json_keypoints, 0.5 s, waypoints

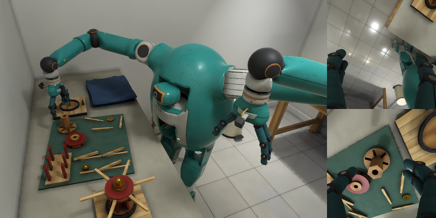R 390 -487 127, 0 -1 -100, -84 -54 1, 88, tips 0 -56 146, 12 48 147, -12 50 147. L 271 368 367, 0 0 -100, 0 -100 0, 126, tips 0 75 145, 12 -74 147, -12 -74 147. Base. Camera 769 502 792, -63 -53 -57, -66 75 4
{"right": {"points": [390.8, -485.4, 247.0, 435.7, -457.5, 126.5, 345.1, -515.7, 127.4], "thumb": [0.0, -55.7, 145.7], "index": [11.5, 48.4, 146.5], "middle": [-11.5, 49.6, 146.8]}, "left": {"points": [270.8, 368.2, 486.5, 271.0, 295.1, 366.5, 270.8, 441.2, 366.5], "thumb": [0.0, 75.2, 145.4], "index": [11.5, -74.0, 146.6], "middle": [-11.5, -74.0, 146.6]}, "base": [0.0, 0.0, 0.000]}

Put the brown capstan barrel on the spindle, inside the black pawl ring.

{"right": {"points": [398.1, -461.3, 237.4, 431.0, -440.6, 116.9, 363.6, -484.2, 117.9], "thumb": [0.0, -40.0, 145.7], "index": [11.5, 35.1, 146.5], "middle": [-11.5, 34.7, 146.8]}, "left": {"points": [270.7, 368.1, 486.6, 270.9, 295.0, 366.7, 270.8, 441.1, 366.6]}, "base": [-0.1, 0.1, 0.000]}
